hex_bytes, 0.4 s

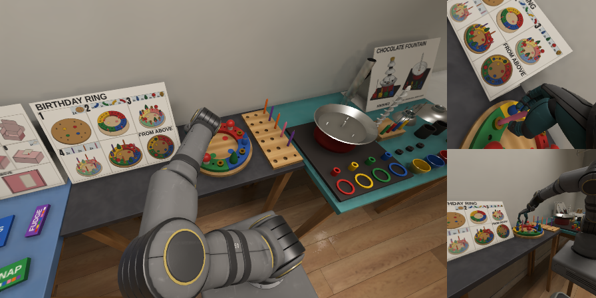R -108 498 436, 3 100 7, -55 -4 83, 25, tips 13 21 104, 18 58 105, 3 59 105. Base. Camera 616, 0 78 63, 100 0 0

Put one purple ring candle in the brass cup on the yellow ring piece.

6C079E61880A81D872AFF800800800800800800800800800800800800
